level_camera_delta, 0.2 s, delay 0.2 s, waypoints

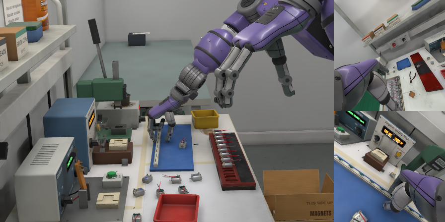R -33 546 1543, 0 100 0, -100 0 -1, 13, tips 15 27 125, 15 67 126, 7 44 74, -10 40 66. L 133 200 766, 0 100 0, 95 0 32, 96, tips 15 12 123, 21 -106 124, 4 -106 125, -13 -107 122. Base. Camera 570, -1 28 96, 100 3 0

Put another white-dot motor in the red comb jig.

R499500500500501500497t500500500i501492498m500499499r500500500 L501500500500500500500 B500500500
